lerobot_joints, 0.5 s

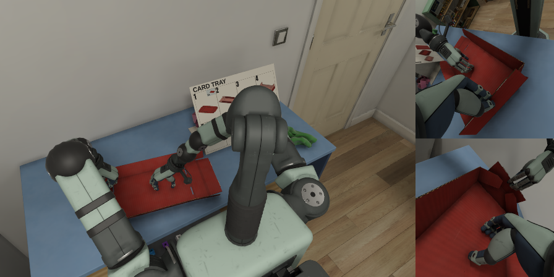R joints 110 14 49 99 16 -1 -69, 478 38 14, 0 0 -100, 39 92 0, 47, tips 11 8 104, 18 67 105, 3 69 105, -10 70 102. L joints 133 9 -2 87 -15 -50 -98, 517 235 94, 7 35 -93, 19 91 36, 0, tips 13 -32 104, 18 -41 105, 3 -42 104, -11 -41 103. Torso joints 742. Base. Camera -152 192 911, 62 -34 -71, -48 -88 0
{"right_j1.pos": 109.8, "right_j2.pos": 13.6, "right_j3.pos": 48.6, "right_j4.pos": 99.3, "right_j5.pos": 15.9, "right_j6.pos": -1.1, "right_j7.pos": -69.1, "right_grip.pos": 58, "right_thumb_x.pos": 11.0, "right_thumb_y.pos": 8.3, "right_thumb_z.pos": 104.3, "right_index_x.pos": 17.5, "right_index_y.pos": 66.8, "right_index_z.pos": 105.0, "right_middle_x.pos": 3.2, "right_middle_y.pos": 69.0, "right_middle_z.pos": 104.7, "right_ring_x.pos": -10.5, "right_ring_y.pos": 70.3, "right_ring_z.pos": 102.3, "left_j1.pos": 133.5, "left_j2.pos": 9.5, "left_j3.pos": -1.6, "left_j4.pos": 87.2, "left_j5.pos": -14.9, "left_j6.pos": -50.0, "left_j7.pos": -98.2, "left_grip.pos": 0, "left_thumb_x.pos": 12.9, "left_thumb_y.pos": -31.7, "left_thumb_z.pos": 104.1, "left_index_x.pos": 18.4, "left_index_y.pos": -40.7, "left_index_z.pos": 105.1, "left_middle_x.pos": 3.2, "left_middle_y.pos": -41.9, "left_middle_z.pos": 104.2, "left_ring_x.pos": -11.3, "left_ring_y.pos": -40.7, "left_ring_z.pos": 102.6, "t1.pos": 742.4, "forward.pos": 0.0, "left.pos": 0.0, "turn_left.pos": 0.0}

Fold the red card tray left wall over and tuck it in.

{"right_j1.pos": 108.8, "right_j2.pos": 13.5, "right_j3.pos": 48.2, "right_j4.pos": 99.0, "right_j5.pos": 15.6, "right_j6.pos": -0.9, "right_j7.pos": -69.5, "right_grip.pos": 58, "right_thumb_x.pos": 12.3, "right_thumb_y.pos": 10.3, "right_thumb_z.pos": 104.6, "right_index_x.pos": 17.7, "right_index_y.pos": 69.0, "right_index_z.pos": 105.9, "right_middle_x.pos": 3.2, "right_middle_y.pos": 68.8, "right_middle_z.pos": 105.2, "right_ring_x.pos": -10.5, "right_ring_y.pos": 70.5, "right_ring_z.pos": 102.4, "left_j1.pos": 133.4, "left_j2.pos": -6.7, "left_j3.pos": -2.6, "left_j4.pos": 92.1, "left_j5.pos": -6.5, "left_j6.pos": -40.8, "left_j7.pos": -94.2, "left_grip.pos": 0, "left_thumb_x.pos": 14.7, "left_thumb_y.pos": -50.8, "left_thumb_z.pos": 95.9, "left_index_x.pos": 16.6, "left_index_y.pos": -31.1, "left_index_z.pos": 100.9, "left_middle_x.pos": 3.7, "left_middle_y.pos": -39.3, "left_middle_z.pos": 102.6, "left_ring_x.pos": -10.0, "left_ring_y.pos": -35.6, "left_ring_z.pos": 100.5, "t1.pos": 741.6, "forward.pos": 0.0, "left.pos": 0.0, "turn_left.pos": 0.0}
